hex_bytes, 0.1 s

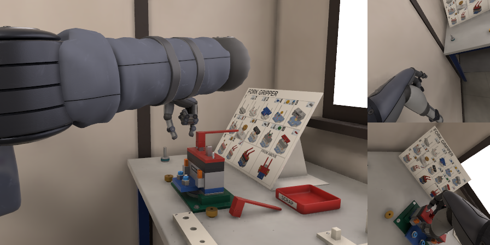R -3 153 837, 11 99 -12, 87 -3 50, 23, tips 15 20 124, 15 73 125, 6 43 74, -10 40 66, -21 39 59. L -488 122 987, 0 100 0, -60 0 -80, 72, tips 15 12 123, 16 -105 124, 6 -44 74, -10 -40 66, -21 -39 60. Base. Camera 308, 0 15 99, 100 0 0

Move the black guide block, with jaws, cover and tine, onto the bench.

7568297868038BA86EC19800800800800800800800800800800800800800800800800800800800800800405800800800800800800800800800800800800800800800800800800
